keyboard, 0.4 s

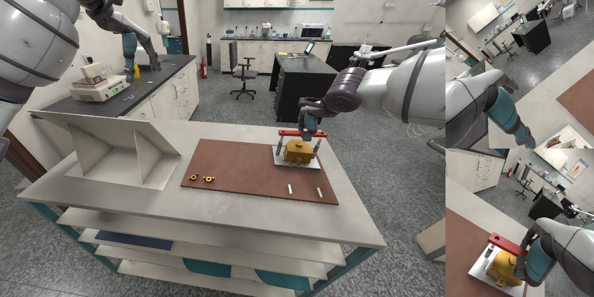R 311 378 545, 0 100 0, 14 0 99, 6, tips 24 41 132, 26 78 134, 8 55 79. L -268 159 617, 0 100 0, -29 0 -96, 119, tips 21 14 152, 30 -130 154, 6 -130 154. Camera 507, 0 63 78, 100 0 0

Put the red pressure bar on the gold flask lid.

R> d1 f5 s1 i2 e2 j1 x6
